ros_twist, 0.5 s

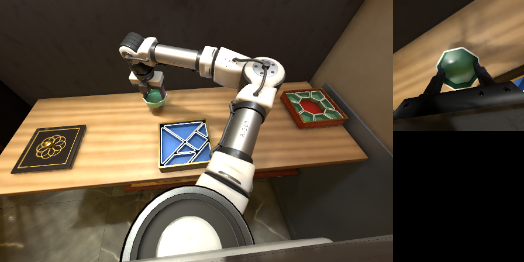R 772 112 91, 20 -5 -98, -26 -96 0, 67. Base. Head -6 54. Camera 243 -8 548, 58 -6 -81, -10 -99 0

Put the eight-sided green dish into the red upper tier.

twist: {linear: {x: -0.023, y: -0.233, z: 0.003}, angular: {x: 0.00, y: 0.00, z: -0.18}}
gripper: {position: 0.070}
cmd_vel: {linear: {x: 0.000, y: 0.000}, angular: {z: 0.000}}
head: {pan: 0.00, tilt: 0.00}
